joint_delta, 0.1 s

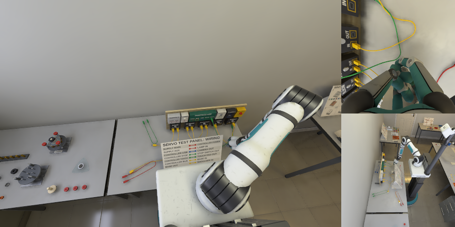R joints 57 62 114 -64 -20 -134, 376 -339 902, 37 -2 -93, -73 61 -31, 16, tips 0 32 87, 4 -4 142, -5 -10 125, -5 2 142, 18 6 102. Torso joints 937. Base. Camera 15 173 1875, 59 -9 -80, -14 -99 0

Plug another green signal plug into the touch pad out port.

R500500501503500498505t500496513i493505495m492492485r507495495l502501488 B500500500
